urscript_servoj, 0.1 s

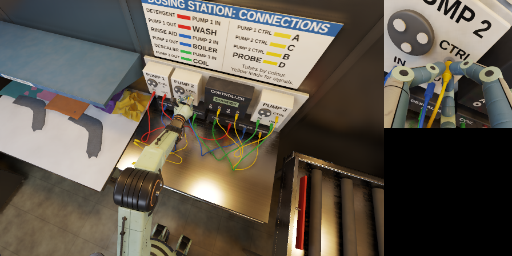R joints -10 29 98 9 -35 83, 741 114 1150, 98 9 -17, 9 -100 -1, 6, tips 0 -12 145, 10 5 144, -9 5 144. Torso joints 280. Base. Camera 199 -141 1909, 44 20 -88, 38 -93 -2
servoj([-0.1782, 0.5040, 1.7020, 0.1574, -0.6037, 1.4420])
rq_move(244)
set_thumb([0.000, -0.012, 0.145])
set_index([0.010, 0.005, 0.144])
set_middle([-0.009, 0.005, 0.144])
set_torso([0.280])
set_base([0.000, 0.000, 0.0000])

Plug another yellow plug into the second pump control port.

servoj([-0.1769, 0.5136, 1.6827, 0.1581, -0.5922, 1.4408])
rq_move(207)
set_thumb([0.001, 0.015, 0.127])
set_index([-0.020, -0.013, 0.118])
set_middle([0.022, -0.014, 0.115])
